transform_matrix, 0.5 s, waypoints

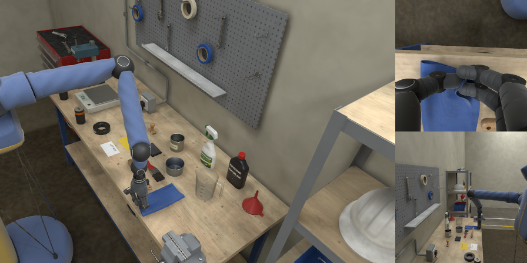R 531 -625 21, 0 -1 -100, 2 100 -1, 0, tips 0 -10 158, 15 2 159, -15 6 160. Camera 32 -1517 1298, 54 58 -61, 78 -62 10
matrix: -1.000 0.023 0.004 0.531 0.023 1.000 -0.007 -0.625 -0.004 -0.007 -1.000 0.021; gripper: 0.000; thumb: 0.000 -0.010 0.158; index: 0.015 0.002 0.159; middle: -0.015 0.006 0.160

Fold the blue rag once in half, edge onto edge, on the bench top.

matrix: -1.000 0.023 0.002 0.539 0.023 1.000 -0.007 -0.635 -0.002 -0.007 -1.000 0.060; thumb: 0.000 0.002 0.149; index: 0.015 -0.007 0.153; middle: -0.015 -0.006 0.153
